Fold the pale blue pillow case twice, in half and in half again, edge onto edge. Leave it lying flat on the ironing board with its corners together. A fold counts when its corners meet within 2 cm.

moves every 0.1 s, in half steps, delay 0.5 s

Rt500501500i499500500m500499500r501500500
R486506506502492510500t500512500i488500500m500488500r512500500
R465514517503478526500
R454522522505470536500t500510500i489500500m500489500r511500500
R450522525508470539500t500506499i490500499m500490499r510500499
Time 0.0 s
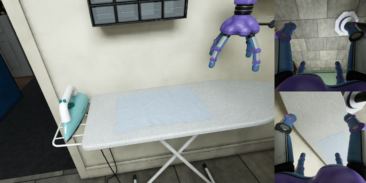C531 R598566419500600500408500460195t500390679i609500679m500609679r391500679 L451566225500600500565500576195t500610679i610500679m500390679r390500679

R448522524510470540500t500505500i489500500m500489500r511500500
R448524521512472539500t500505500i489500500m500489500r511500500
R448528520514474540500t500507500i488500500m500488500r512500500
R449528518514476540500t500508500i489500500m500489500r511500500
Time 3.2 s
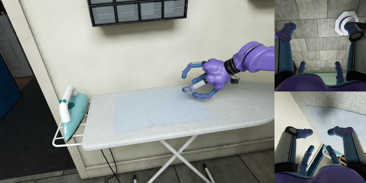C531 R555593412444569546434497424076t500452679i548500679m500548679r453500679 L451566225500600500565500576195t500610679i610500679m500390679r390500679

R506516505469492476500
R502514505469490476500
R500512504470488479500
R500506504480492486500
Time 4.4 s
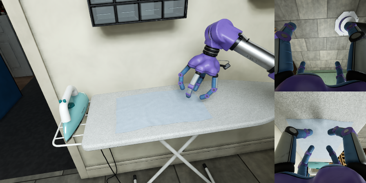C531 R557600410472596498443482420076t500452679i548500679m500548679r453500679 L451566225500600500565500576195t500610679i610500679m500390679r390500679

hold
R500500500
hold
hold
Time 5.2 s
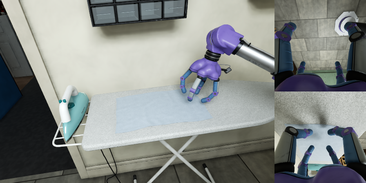C531 R560605410472596499443482420076t500452679i548500679m500548679r453500679 L452566225500600500565500576195t500610679i610500679m500390679r390500679

R494510499
R494510499
R494510499
R494510499
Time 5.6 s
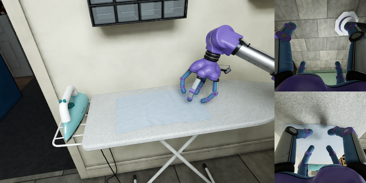C531 R559606410472596499443482420076t500452679i548500679m500548679r453500679 L451566225500600500565500576195t500610679i610500679m500390679r390500679

R494510499
R496510500
R496510500
R500500500
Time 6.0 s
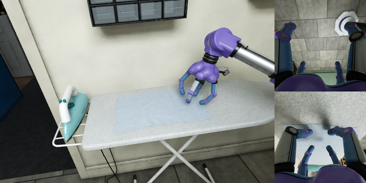C531 R558608410472596499443482420076t500452679i548500679m500548679r453500679 L451566225500600500565500576195t500610679i610500679m500390679r390500679

hold
hold
hold
hold
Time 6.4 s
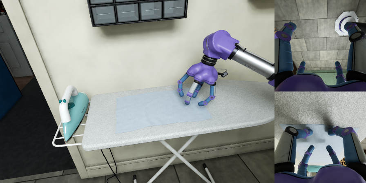C531 R557609410472596499443482420076t500452679i547500678m500548679r453500679 L452566225500600500565500576195t500610679i610500679m500390679r390500679

hold
R500506500
R500510500i501500501
hold
R500508500500500500500
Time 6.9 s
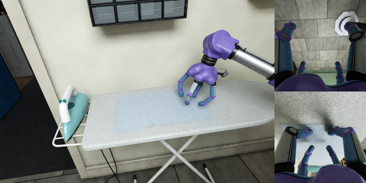C531 R557609410472596499443482420076t500452679i547500678m500548679r453500679 L451566225500600500565500576195t500610679i610500679m500390679r390500679

Ri502499502
Ri502498502
Ri503498502
Rt500504500i497499501m500496500r505500500
R500508500i496499501
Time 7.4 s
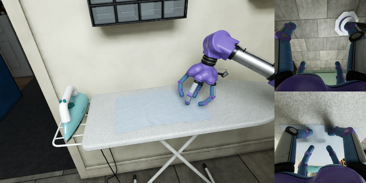C531 R557610410473596499443483420075t500453679i547501678m500548679r453500679 L451566225500600500565500576195t500610679i610500679m500390679r390500679

R502508501501500503500t500504500m500496500r505500500
R504506502t500504500i496499501m500496500r505500500
R504508500t500504500i496498500m500496500r505500500
R504508502t500504500i496498500m500496500r505500500
R504508502t500504501i496498501m500496501r505500500
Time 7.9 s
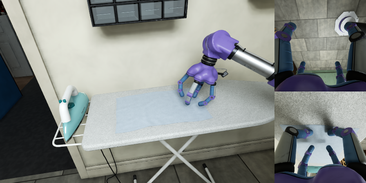C531 R557610410473596498443483420070t500455679i544501678m500545679r456500679 L451566225500600500565500576195t500610679i610500679m500390679r390500679

R504506502t500503501i497498501m500496500r505500500
R504506500t500503501i497498501m500495500r505500500
R504508500t500505501i496498501m500494500r505500500
R504508500t500505500i496498500m500495500r505500500
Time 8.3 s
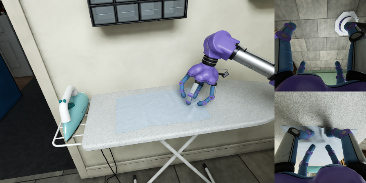C531 R558610410472596499443483420061t500460678i539502678m500541679r461500679 L451566225500600500565500576195t500610679i610500679m500390679r390500679

R504508500t500505500i496498500m500495500r505500500
R504508500t500505500i496498500m500494500r506500500
R504508500i496498501r506500500
R504508500t500504501i497498501m500494500r506500500
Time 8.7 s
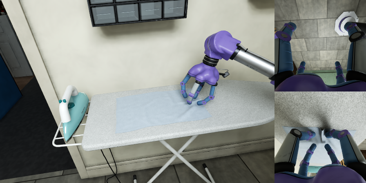C531 R559610410472596499443483420051t500466679i534502678m500536679r467500679 L451566225500600500565500576195t500610679i610500679m500390679r390500679

R504508500t500504501i496498501m500494500r506500500
R504510500t500504501i496498501m500494500r506500500
R504510500t500505500i496498500m500494499r506500499
R504508500t500505500i496498500m500494499r506500499
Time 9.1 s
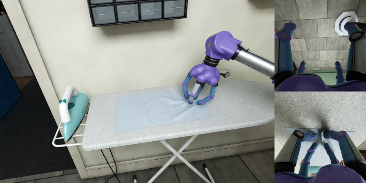C531 R560610410472596499443483420039t500472678i529502678m500531679r472500679 L451566225500600500565500576195t500610679i610500679m500390679r390500679

R504508500t500504501i496498501m500494500r506500500
R504508500t500504501m500495500r505500500
R504508500t500504501i497499501m500495500r505500500
R504508500t500504501i496498501m500494500r506500500
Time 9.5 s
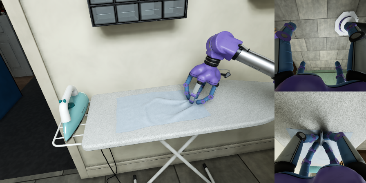C531 R560611410472596499443483420026t500478679i523502678m500524679r479500679 L451566225500600500565500576195t500610679i610500679m500390679r390500679

R504508500t500504501i496498501m500495500r506500500
R504508500t500505500i495498500m500494499r506500499
R504510500t500506500i494498500m500493499r508500500
R506510501t500507499i494497499m499492498r509500500
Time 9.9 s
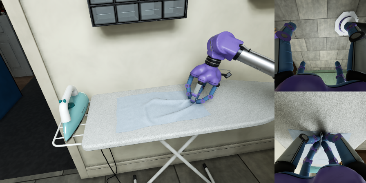C531 R561611410472596499443483420012t500486679i517502678m500517679r485500679 L451566225500600500565500576195t500610679i610500679m500390679r390500679

R507510499t500501499i498497499m499491498r510500499
Rt500504498i495496498m499490498r510499497
Rt500517490i478496487m498476485r527499485
R504510500t500528481i462496473m498460469r544500468
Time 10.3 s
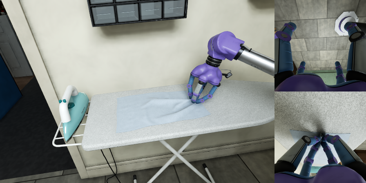C531 R562611411472596499443483420006t500490680i514503680m501515681r488500681 L451566225500600500565500576195t500610679i610500679m500390679r390500679

R504508500t500536473i452496459m498451455r556500453
Rm498451456
Rr554500454
Ri453495460
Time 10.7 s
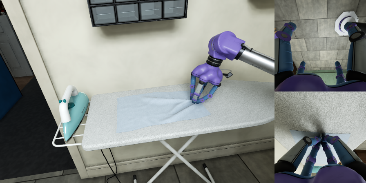C531 R562611411471596499443482420003t500491680i513504680m502513682r489500684 L451566225500600500565500576195t500610679i610500679m500390679r390500679

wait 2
R499486502503500499500
R498468504506500501500
R495446506510498503500t500532476i455495464m498454461r551500458
R494436508513500502500t500527481i462495472m498460469r544500467
R490426515514500502500t500522486i469495479m498468477r536500476
R484422523516500503500t500518489i474495484m498473482r530500481
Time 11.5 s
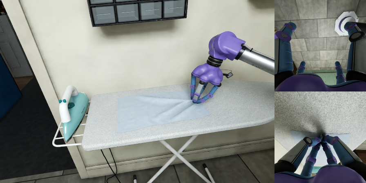C531 R563611411472596499443482420001t500492680i512505680m502513681r491500683 L451566225500600500565500576195t500610679i610500679m500390679r390500679

R477430538516502503500
R469442550515502505500
R467458555515502505500t500520488i472495482m498470480r533499479
R467472555513504504500t500523485i467495478m498466476r538499475
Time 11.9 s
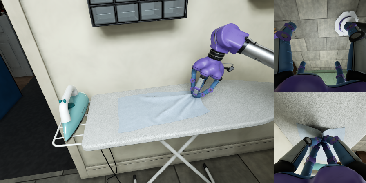C531 R562601412471596505443487419001t500492680i513505680m502513681r491500683 L451566225500600500565500576195t500610679i610500679m500390679r390500679

R467482551512504503500t500527482i463495473m498462471r543499470
R471486546511504501500t500529480i459495469m498458467r547499465
R476488540509504500500t500532476i456495464m498454461r551499459
R481490531508502502500t500534474i453495460m498451457r554499454
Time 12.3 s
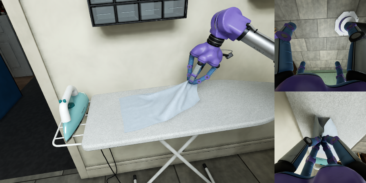C531 R557586421468593517443495418002t500492680i513505680m502513682r490501683 L451566225500600500565500576195t500610679i610500679m500390679r390500679

R487496518
Rt500534474
Rt500530479i459495468m498457465r548499463
Rt500524484i466495476m498464473r540499472
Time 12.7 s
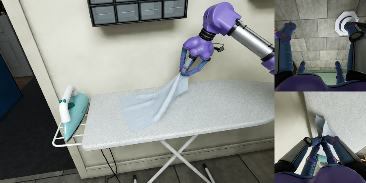C531 R550581432467591525441501419001t500492680i513505680m502513681r491501683 L451566225500600500565500576195t500610679i610500679m500390679r390500679

Rt500518489i473495483m498472481r532499480
Ri474495484m498472482r531499481
hold
Rr531499481
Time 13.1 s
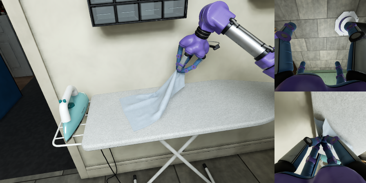C531 R548581435467590527441502420001t500493680i512505680m502513681r491501683 L451566225500600500565500576195t500610679i610500679m500390679r390500679

hold
hold
hold
hold
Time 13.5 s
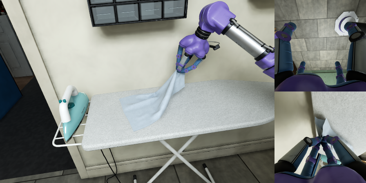C531 R548581435467590527441503420002t500492680i513505680m502514682r490501683 L451566225500600500565500576195t500610679i610500679m500390679r390500679

hold
R506512483
R512524461503500499500
R517534442
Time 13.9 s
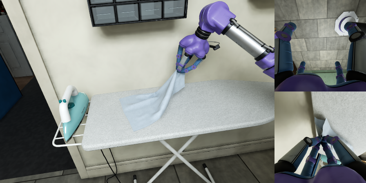C531 R548581435467590527441503420002t500492680i513505680m502514682r490501683 L451566225500600500565500576195t500610679i610500679m500390679r390500679

R520538430
R522540422501500498500t500520488i471495482m498470480r533499479
R524538414t500523485i467495477m498465475r538499474
R523538411500500500500t500526482i463495473m498461471r543499470
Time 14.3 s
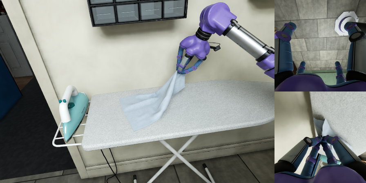C531 R549583432467590528440503420002t500492680i513505680m502514682r490501683 L451566225500600500565500576195t500610679i610500679m500390679r390500679

R525536412t500529479i459495468m498457466r547499464
R526536413t500532476i456495464m498454461r550499459
R526534410t500534474i453495460m498451457r554499454
R526534415
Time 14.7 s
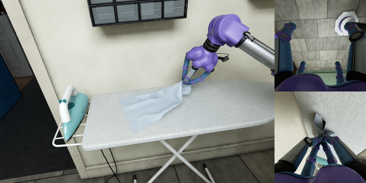C531 R554591416468590530440505420002t500492680i513505680m502513682r490501683 L451566225500600500565500576195t500610679i610500679m500390679r390500679

R523534420
R520534432
R514532443t500532476i455495463m498453460r551499458
R514530453496500500500t500527482i462495472m498460470r544499468
